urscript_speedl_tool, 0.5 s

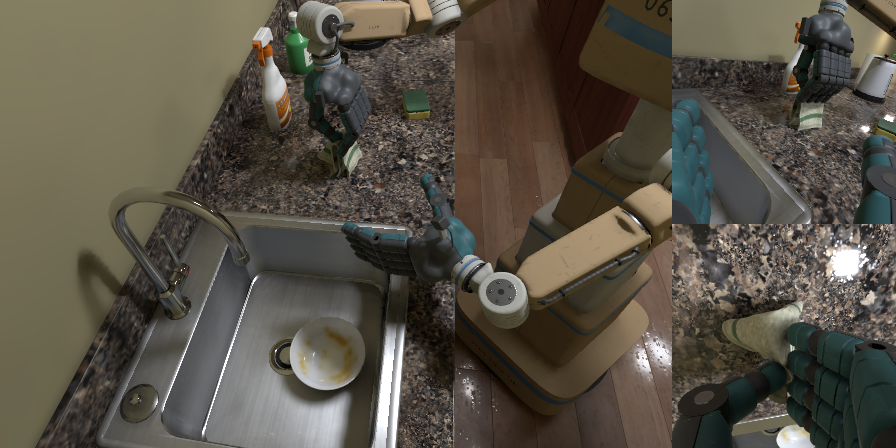R -43 677 832, 8 99 -11, 95 -11 -30, 0, tips 0 -11 176, 43 14 182, 14 14 182, -14 14 182, -43 14 182. L 63 661 567, -57 11 81, 78 -23 58, 156, tips 0 97 180, 43 -93 183, 14 -93 183, -14 -93 183, -43 -93 183. Camera 1650, -6 77 64, 100 8 0

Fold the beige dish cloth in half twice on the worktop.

speedl(in_tool([0.002, -0.022, 0.006, -0.02, 0.00, 0.01]), a=5) # right
rq_move(255) # right
set_thumb([0.000, 0.000, 0.000]) # right
set_index([0.000, 0.000, 0.000]) # right
set_middle([0.000, 0.000, 0.000]) # right
set_ring([0.000, 0.000, 0.000]) # right
set_little([0.000, 0.000, 0.000]) # right
speedl(in_tool([0.000, 0.000, 0.000, 0.00, 0.00, 0.00]), a=5) # left
rq_move(0) # left
set_thumb([0.000, 0.000, 0.000]) # left
set_index([0.000, 0.000, 0.000]) # left
set_middle([0.000, 0.000, 0.000]) # left
set_ring([0.000, 0.000, 0.000]) # left
set_little([0.000, 0.000, 0.000]) # left
